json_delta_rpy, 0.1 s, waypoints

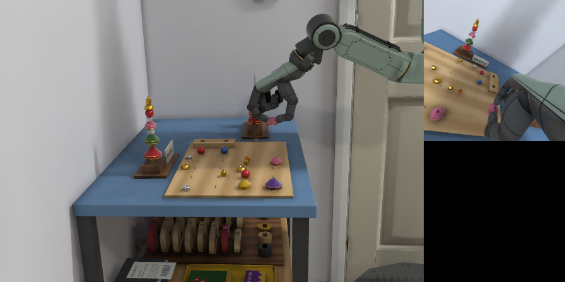R 460 128 843, 0 1 -100, 98 -18 0, 11, tips 22 35 129, 24 75 131, 8 54 76, -13 52 68. Base. Camera 276 1308 1155, 27 -92 -29, -96 -27 -4

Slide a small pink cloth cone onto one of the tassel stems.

{"arm": {"position": {"x": 17.2, "y": -53.6, "z": 48.5}, "rotation": {"roll": -0.2, "pitch": 0.0, "yaw": -0.1}, "grip": 0.00, "thumb": {"thumb_x": 0.3, "thumb_y": 3.5, "thumb_z": -1.7}, "index": {"index_x": 0.7, "index_y": -4.4, "index_z": -2.1}, "middle": {"middle_x": 0.0, "middle_y": -0.6, "middle_z": 0.6}, "ring": {"ring_x": 0.0, "ring_y": -0.6, "ring_z": 0.3}}, "base": {"forward": -0.9, "left": 0.0, "turn_left": 0.0}}
